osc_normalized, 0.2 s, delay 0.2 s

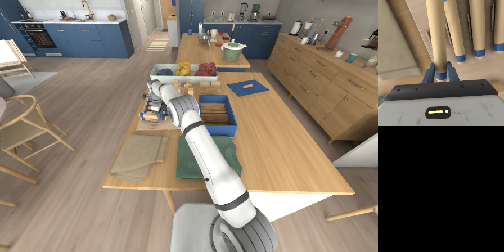R 676 378 931, -3 -2 -100, 99 -15 -2, 29. Base. Head 3 46. Camera 4 154 1542, 70 3 -72, 5 -100 0

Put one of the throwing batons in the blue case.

[-0.017, -0.111, 0.171, -0.040, 0.043, -0.395, 1.00, 0.000, 0.000, 0.000, 0.000, 0.000]
